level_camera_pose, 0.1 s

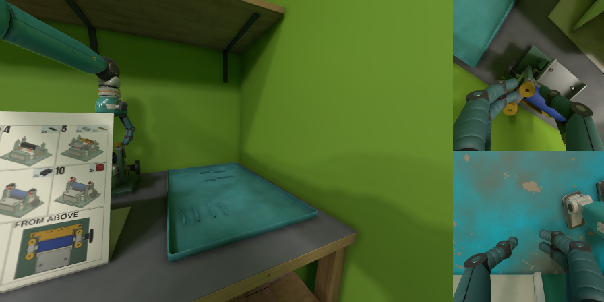R 99 700 -466, 0 100 0, -41 0 91, 33, tips 0 -26 146, 12 24 147, -12 24 147. L -388 68 532, 0 100 1, -54 1 -84, 33, tips 0 25 146, 12 -24 147, -12 -25 147. Base. Head 46 11. Camera 1046, 0 19 98, 100 0 0
R525675134500600500459500591033t500500500i500500500m500500500 L403517383500600501446501416033t500500500i500500500m500500500 B500500500 E500500

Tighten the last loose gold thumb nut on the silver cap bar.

L403517383500600501446501416026t500496500i500505500m500505500
